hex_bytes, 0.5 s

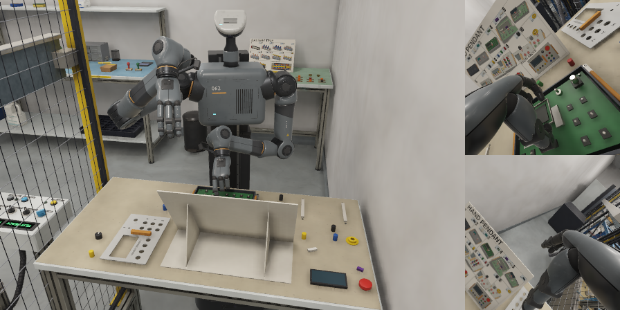R -169 415 1009, 0 100 0, 8 0 -100, 96, tips 17 -13 122, 29 106 123, 6 107 125, -18 107 121. L -49 797 1247, 10 99 -2, 4 2 100, 29, tips 17 -15 113, 27 -77 114, 6 -44 73, -13 -41 65. Camera 863, 0 45 89, 100 0 0

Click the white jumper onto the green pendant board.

7FF80080080080080100080080080080080080080080080080080080072D7937FE7EF8247D7A957FA8457F48047BC7FE8007FE8287FF7FE825
